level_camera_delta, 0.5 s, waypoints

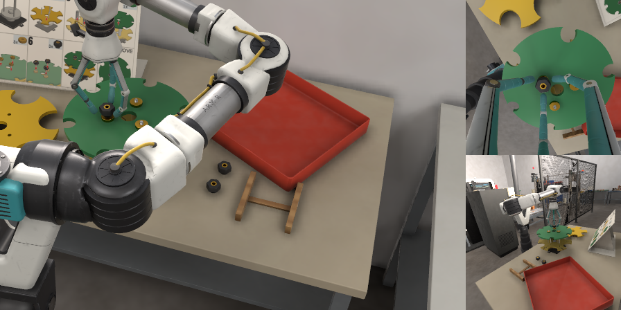R -225 936 1136, 0 100 -1, 93 0 37, 44, tips 0 -28 199, 24 14 200, -24 14 200. Base. Camera 1140, 5 68 73, 100 -7 0

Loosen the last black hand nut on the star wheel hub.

R500500500499657499499t500500500i500500500m500500500 B500500500
